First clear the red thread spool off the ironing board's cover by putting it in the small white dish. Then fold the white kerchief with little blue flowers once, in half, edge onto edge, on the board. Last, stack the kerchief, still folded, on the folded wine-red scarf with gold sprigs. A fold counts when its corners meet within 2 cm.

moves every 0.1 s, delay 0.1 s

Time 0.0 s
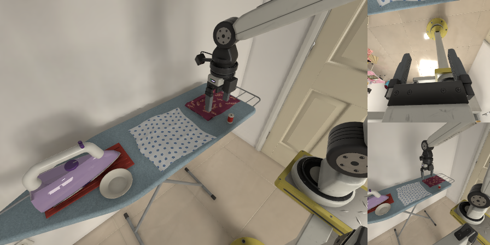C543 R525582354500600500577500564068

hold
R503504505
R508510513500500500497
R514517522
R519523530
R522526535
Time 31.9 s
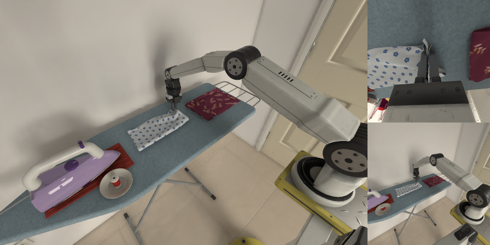C543 R488640421499600499588502548003

hold
R500500500
hold
hold
R505489500
R511476501
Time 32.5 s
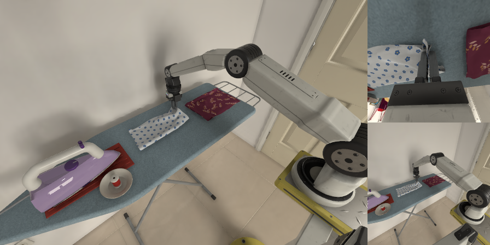C543 R489638422500600500588500548003

R516462503
R520455503500499499500
R523451504
R524452505
R529455508499499500500
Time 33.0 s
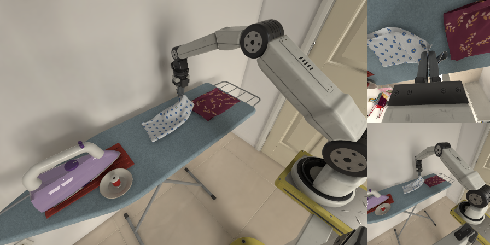C543 R499617423500600500587500549003

R534458511499498500500
R540465515500498500500
R543473519
R547481522500499499500
R548489525500498499500
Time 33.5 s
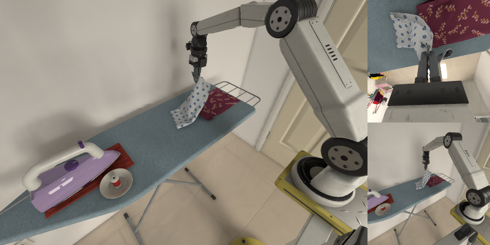C543 R518599430499600500586501551003

R546501527
R542513527500499500500
R535525527
R529533526
R526538526
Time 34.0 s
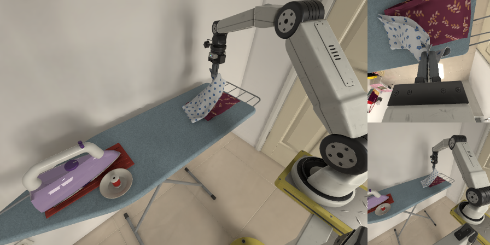C543 R540604444500600499585501553003

R525538527
R523537528
R521537527
R519538525
R517538522501499500500
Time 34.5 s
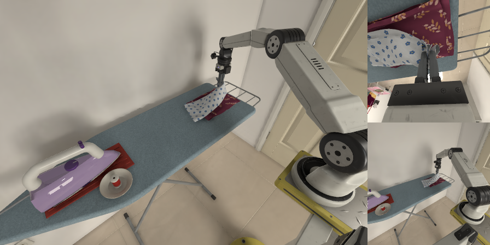C543 R552624458500600500585500552003

R513536517
R511533513
R508528509501500500500
R507522506502500500500
R504512503
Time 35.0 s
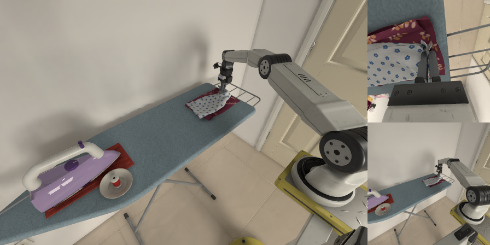C543 R558641465500600501585500553003

hold
hold
hold
R499491498
R499481495498500499500
R500475491496500497500
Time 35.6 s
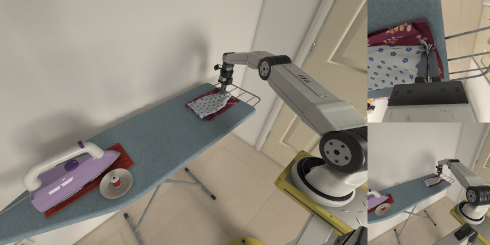C543 R559642465500600502585499553003

R503477486493500495500
R505483486492500494500
R506490488492500494500
R504496492
R501499497498500498500
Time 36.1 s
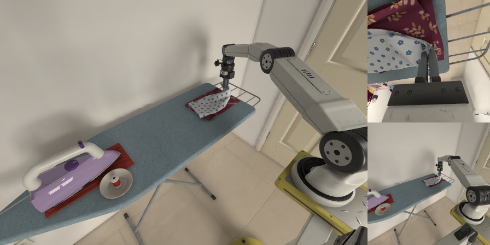C543 R560632460507599491585499553003

hold
hold
hold
R496492492499500499500
R492483484497500497500
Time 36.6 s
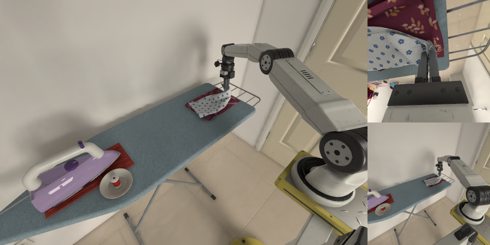C543 R561632459509599489585498553003

R489476478496500496500
R488475475495500495500
R488475472494500495500
R488476472494500495500
R491480475495500496500
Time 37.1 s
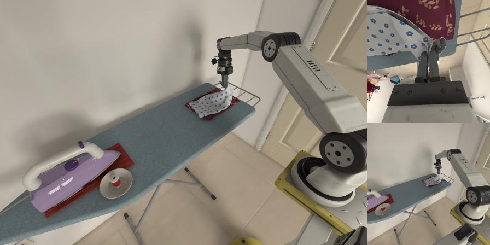C543 R555620448516597482584496553003

R493485481496500497500
R496493489
hold
hold
hold
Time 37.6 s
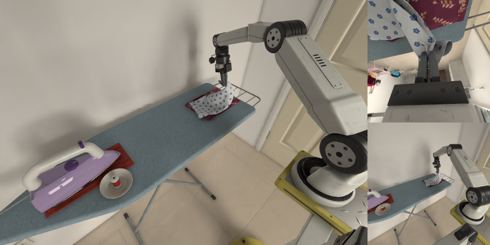C543 R552614439520595476584496554003

R506504505
R511510511501500500500
R515515515501500501500
R514516516502500502500
R514517517503500502500
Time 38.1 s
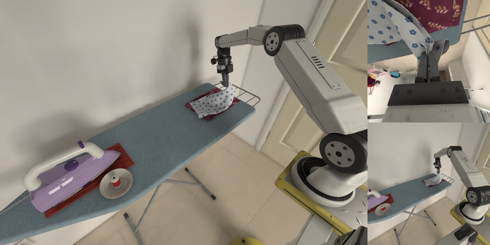C543 R556618443519595477584496554003

R511516517503500502500
R509514515503500502500
R507512511
R504507506
hold
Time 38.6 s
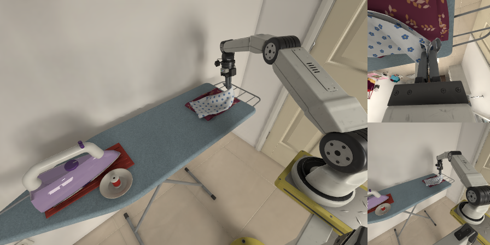C543 R561625451516597481585497553003

R500500501
hold
hold
R502507503
R503515507501500501500
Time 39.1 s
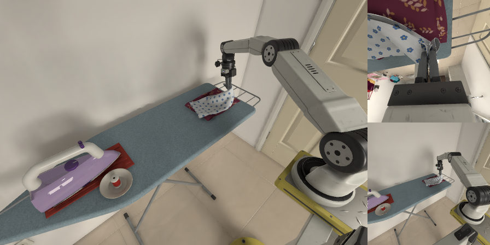C543 R562626451516597481585497553003

R500517513504500503500
R495514518506500505500
R492513522508500507500
R491514523510500508500
R492516521511500508500
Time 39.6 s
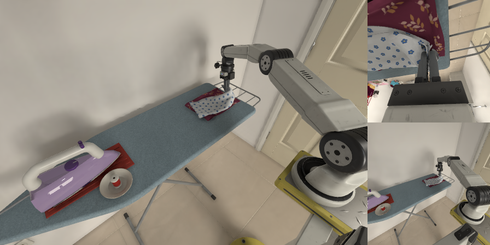C543 R561633459509599488585498553003

R493518518511500507500
R494518514509500505500
R496515509506500503500
R498509505503500501500
hold
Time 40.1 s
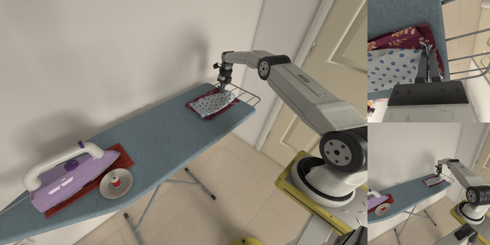C543 R557642467499600505585498553003

hold
hold
R500499500500500500533
hold
hold
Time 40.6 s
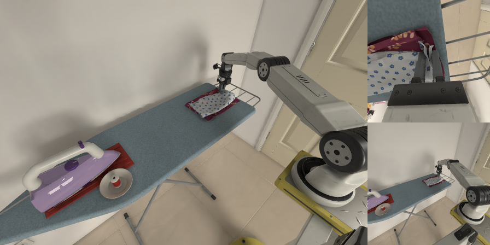C543 R557643468499600506585498553022

hold
R500496500
R501485502
R501473501501499500500
R501464498
